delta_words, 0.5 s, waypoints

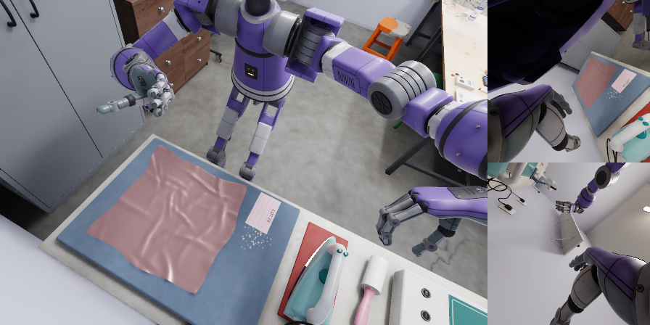R -162 329 328, -31 -25 -92, 92 -34 -22, 96, tips 15 -12 123, 21 106 124, 4 106 125, -13 107 122. L 322 377 129, -25 87 -42, 90 5 -44, 46, tips 15 -17 125, 21 -77 126, 4 -77 125, -12 -78 122. Camera 1563, 11 81 57, 99 -13 0

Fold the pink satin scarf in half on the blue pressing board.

R left 60 down 165 away 42 tipaway 32 cw 15 tipright 43t500500500i500500500m500500500r500500500 L right 0 close 1t500499500i501500500m500500500r500500500
